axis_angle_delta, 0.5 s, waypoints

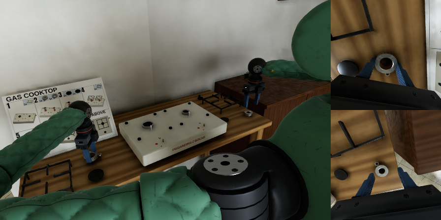R 682 -355 864, 0 1 -100, 7 -100 -1, 64. L 649 501 825, 0 0 -100, 93 -37 0, 56. Camera -139 432 1408, 83 -29 -47, -35 -93 -5

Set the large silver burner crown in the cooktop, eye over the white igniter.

right position: 0.0 0.0 0.0
left position: 0.6 -3.3 7.0; rotation: -0.01 0.00 -1.00 13.4; gripper: 4.6
